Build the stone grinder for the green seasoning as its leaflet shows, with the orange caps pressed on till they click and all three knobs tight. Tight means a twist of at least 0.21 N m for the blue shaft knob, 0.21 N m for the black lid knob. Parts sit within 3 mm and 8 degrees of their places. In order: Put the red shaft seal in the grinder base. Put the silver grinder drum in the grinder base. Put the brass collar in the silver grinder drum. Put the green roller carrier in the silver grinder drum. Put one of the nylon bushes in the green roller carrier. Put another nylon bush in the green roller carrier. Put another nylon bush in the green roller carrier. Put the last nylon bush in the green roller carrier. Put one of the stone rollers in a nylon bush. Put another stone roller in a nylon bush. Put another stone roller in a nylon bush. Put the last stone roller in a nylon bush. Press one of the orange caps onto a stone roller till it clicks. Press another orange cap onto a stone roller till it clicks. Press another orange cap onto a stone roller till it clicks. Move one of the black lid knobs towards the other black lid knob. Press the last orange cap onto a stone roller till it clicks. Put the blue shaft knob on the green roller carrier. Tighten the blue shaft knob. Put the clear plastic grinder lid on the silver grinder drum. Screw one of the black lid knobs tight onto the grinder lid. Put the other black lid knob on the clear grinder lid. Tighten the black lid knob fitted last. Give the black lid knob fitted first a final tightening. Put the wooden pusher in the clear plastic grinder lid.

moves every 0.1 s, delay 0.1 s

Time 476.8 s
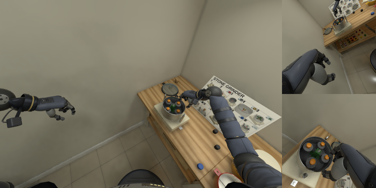C549 R577650354500600499452501588031t515515624i515578625m506544574r490541566l478539559e603618258 L410615314501600500424500435018t515477624i515429625m506457574r490459566l479461560e363545230 E500549

R513502458499508501500
R512502458499508500500t500501500e508503456
R510506460500507500500
R509511461500507500500
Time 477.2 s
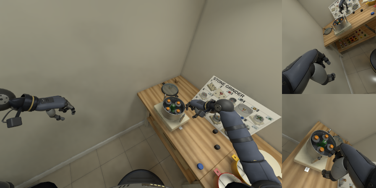C549 R582651336499600500463500593030t515516624i515578625m506544574r490541566l478539559e607620239 L410615315501600500424500435018t515477624i515429625m506457574r490459566l479461560e363545231 E500549

R508517462499508500500
R506522464499509500500
R504524464499509500500
R504523463500509500500
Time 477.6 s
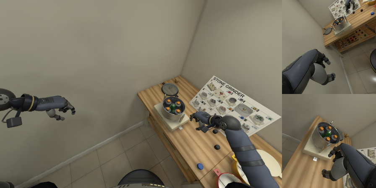C549 R585658322499600499473501596030t515516624i515578625m506544574r490541566l478539559e606620224 L410615315501600500424500435018t515477624i515429625m506457574r490459566l479461560e363545231 E500549

R504523463500509499500
R504523463500509499500e476499459
R504523463500509500500
R504524463499509500500
